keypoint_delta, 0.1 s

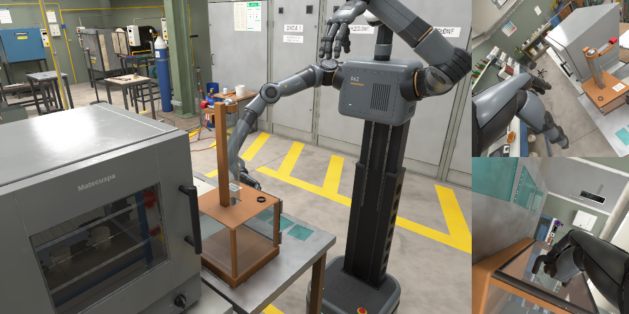R 24 733 1179, -27 36 -89, 96 -1 -30, 0, tips 17 40 122, 24 55 125, 6 50 123, -13 48 121. L 284 129 1011, 0 100 0, 70 0 71, 96, tips 17 13 122, 29 -106 124, 6 -107 125, -18 -107 121. Camera 1725, -1 41 91, 100 3 0

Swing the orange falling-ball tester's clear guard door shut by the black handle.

R499499500499499499499499499t500498500i500500499m500503500r500503500 L499500500
